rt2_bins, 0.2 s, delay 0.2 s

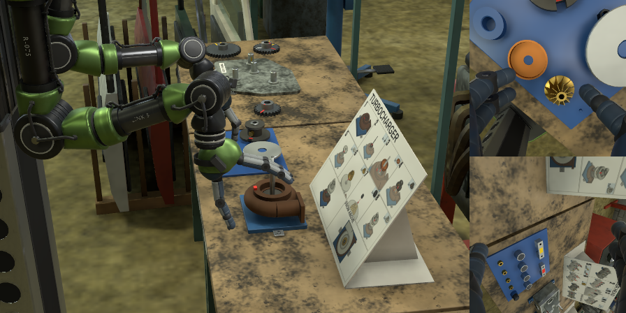R 483 -293 221, 65 -9 -76, 76 15 63, 126, tips 0 -75 146, 12 74 147, -12 74 147. L 387 281 81, 12 13 -99, 75 -66 0, 67, tips 0 43 145, 12 -42 147, -12 -42 146. Base. Camera 491 -1603 1028, -3 88 -48, 100 3 -2

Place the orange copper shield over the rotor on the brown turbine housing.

0 128 128 128 128 128 128 0 128 128 128 128 128 128 128 128 128 127 135 125 122 133 136 118 128 128 128 128 128 128 128 128 128 128 128 128
